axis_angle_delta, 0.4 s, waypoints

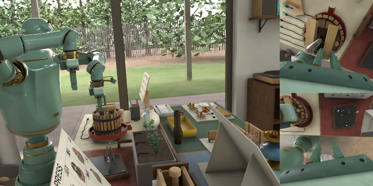R 420 -286 1133, -1 0 -100, 49 -87 0, 36. L 455 -91 978, -5 12 -99, 38 -92 -13, 23. Base. Camera 902 -1310 1332, -18 96 -22, 98 17 -7

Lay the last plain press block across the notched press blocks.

right position: 0.0 0.1 0.0
left position: -0.1 0.3 -0.3; rotation: -0.93 -0.37 -0.01 7.5; gripper: 1.3
base: 0.0 0.0 0.0
